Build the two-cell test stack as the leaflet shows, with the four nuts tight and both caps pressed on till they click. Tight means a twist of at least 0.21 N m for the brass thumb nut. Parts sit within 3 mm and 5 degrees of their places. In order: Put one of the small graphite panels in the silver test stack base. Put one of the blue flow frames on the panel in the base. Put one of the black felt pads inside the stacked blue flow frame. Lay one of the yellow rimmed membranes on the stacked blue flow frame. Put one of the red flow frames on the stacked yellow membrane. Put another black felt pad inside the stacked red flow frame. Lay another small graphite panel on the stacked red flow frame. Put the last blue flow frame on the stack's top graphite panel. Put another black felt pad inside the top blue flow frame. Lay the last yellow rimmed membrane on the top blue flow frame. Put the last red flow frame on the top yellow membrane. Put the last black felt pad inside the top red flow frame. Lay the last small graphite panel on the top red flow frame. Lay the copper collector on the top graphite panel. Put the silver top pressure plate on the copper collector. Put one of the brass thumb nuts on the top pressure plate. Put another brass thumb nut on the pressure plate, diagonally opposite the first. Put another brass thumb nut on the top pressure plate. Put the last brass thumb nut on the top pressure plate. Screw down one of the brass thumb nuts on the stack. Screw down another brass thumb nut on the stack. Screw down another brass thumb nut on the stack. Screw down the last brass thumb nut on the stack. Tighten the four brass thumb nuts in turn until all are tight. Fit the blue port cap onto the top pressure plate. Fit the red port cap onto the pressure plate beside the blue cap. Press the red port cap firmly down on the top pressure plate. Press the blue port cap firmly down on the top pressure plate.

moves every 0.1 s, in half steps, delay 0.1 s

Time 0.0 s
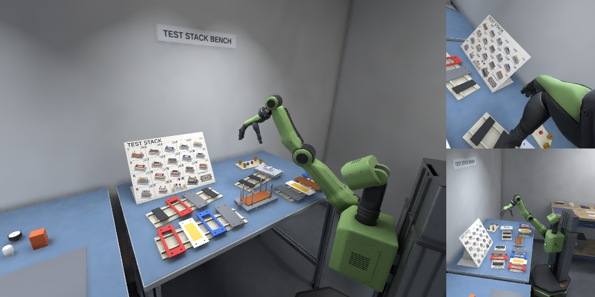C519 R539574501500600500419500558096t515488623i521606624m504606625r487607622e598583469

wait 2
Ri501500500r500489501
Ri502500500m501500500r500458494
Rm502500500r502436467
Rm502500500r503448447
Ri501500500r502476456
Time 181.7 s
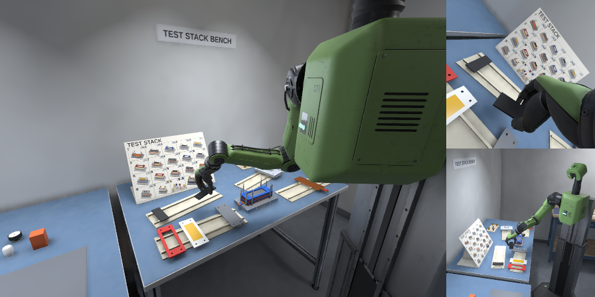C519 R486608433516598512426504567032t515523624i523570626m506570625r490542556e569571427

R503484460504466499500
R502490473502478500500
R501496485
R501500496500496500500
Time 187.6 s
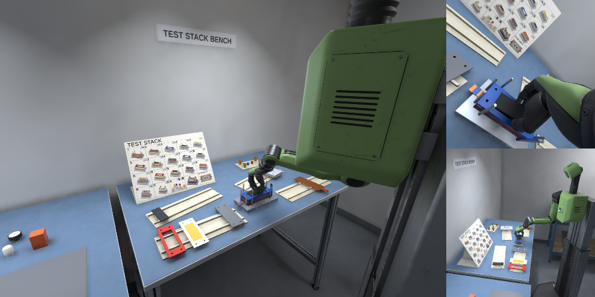C519 R544621458518598504449506586035t515521625i524570626m506571626r490543556e617575407

Rt500493500i500509500m500508500r500499502
R500502500500500500500t500486500i500520500m500515500r500498506
Rt500487500i500524499m500513500r500498507
Ri500520499r500498507
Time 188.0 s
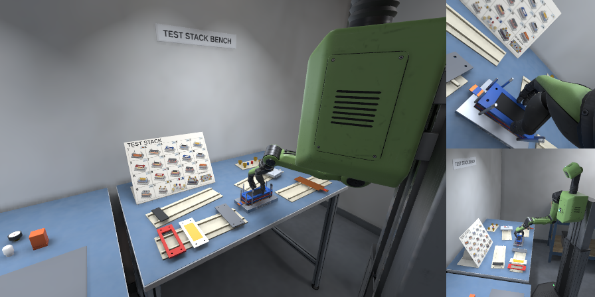C519 R544621458518598504449506586057t515511625i524583626m506583626r490542559e617575407

Ri500503500r500499505
Ri500496501
Ri500494501
R500494500
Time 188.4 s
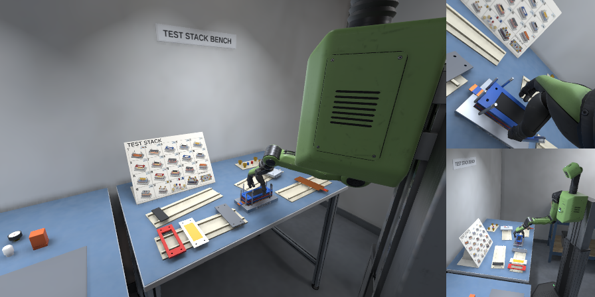C519 R544621458518598504449506586070t515505625i523591625m506588626r490540565e617575407

R501482498502500501500i500498500
R514472490506500507500
R534464480508498519500
R545462475506498527500
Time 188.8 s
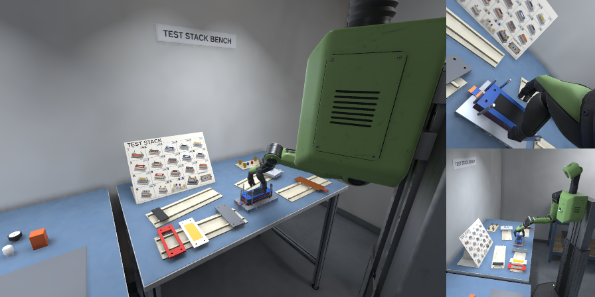C519 R546617457514599507448502586069t515505625i523589626m506588626r490540566e626569409

R543464475500496527500
R532472480496496519500
R519482485494496510500
R510492489495498503500
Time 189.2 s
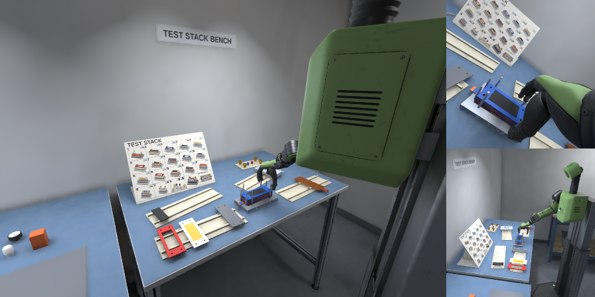C519 R554610452497600507447493584069t515505625i523589626m506588626r490540566e642547421

hold
R503498497
R502498500500500500500
hold
